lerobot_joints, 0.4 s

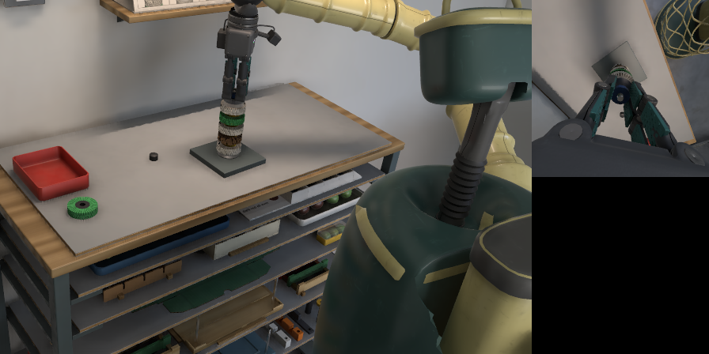R joints 115 22 92 95 -66 -99 -161, 671 63 189, 0 0 -100, -83 56 0, 24. Torso joints 455. Camera -475 658 756, 73 -45 -52, -46 -88 12
{"j1.pos": 114.9, "j2.pos": 22.3, "j3.pos": 91.9, "j4.pos": 95.3, "j5.pos": -65.7, "j6.pos": -98.7, "j7.pos": -160.8, "grip.pos": 22, "t1.pos": 455.3}

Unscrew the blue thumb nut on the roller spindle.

{"j1.pos": 115.0, "j2.pos": 22.3, "j3.pos": 91.7, "j4.pos": 95.5, "j5.pos": -66.0, "j6.pos": -98.6, "j7.pos": -160.7, "grip.pos": 41, "t1.pos": 455.4}
